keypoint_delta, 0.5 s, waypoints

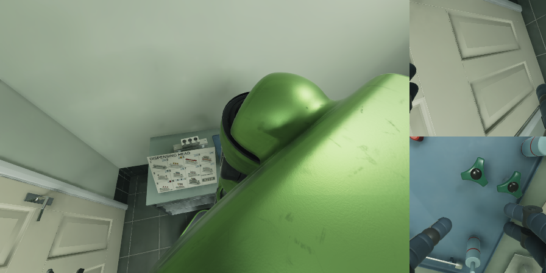R 211 873 485, 0 100 0, -80 0 -60, 57, tips 0 -38 145, 12 36 146, -12 36 146. L -572 805 -162, -65 71 28, 65 71 -27, 126, tips 0 75 145, 12 -74 147, -12 -74 147. Base. Head -52 55. Camera 1014, 0 82 57, 100 0 0

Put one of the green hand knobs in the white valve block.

R528551468500501509503501491t500499500i500500501m500501500 L500500500 B500500500 E500500
